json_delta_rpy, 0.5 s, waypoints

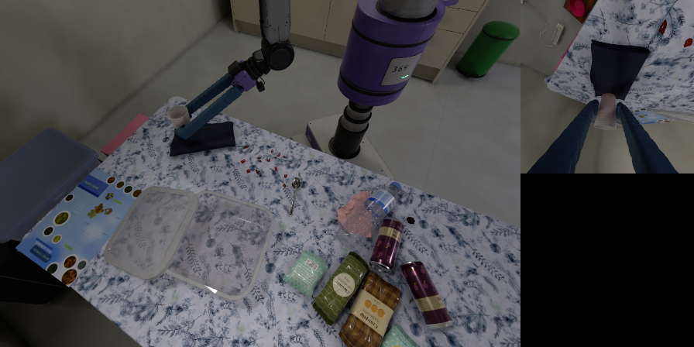R 116 -842 90, -9 -83 -55, 99 -11 0, 59. Camera 794 -712 720, -52 10 -85, 27 96 -5

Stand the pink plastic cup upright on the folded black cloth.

{"arm": {"position": {"x": 0.6, "y": -0.2, "z": -16.1}, "rotation": {"roll": 0.3, "pitch": 0.1, "yaw": -0.1}, "grip": 0.30}}
